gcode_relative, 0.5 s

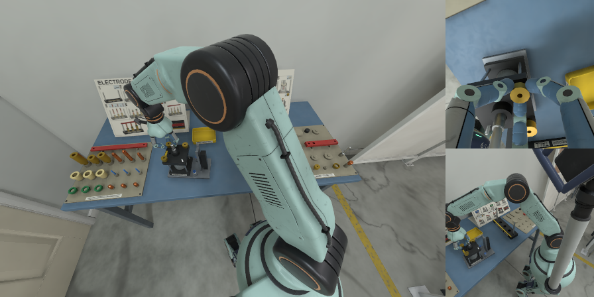R 493 237 1008, 0 0 -100, 37 -93 0, 19, tips 0 -17 147, 15 9 147, -16 10 147. Base. Head -24 54. Camera 39 181 1520, 53 -24 -81, -41 -91 0

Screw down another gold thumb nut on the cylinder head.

G91 G1 X0.0 Y-0.4 Z-0.1 A-0.1 B-0.2 C-7.5 S3.9
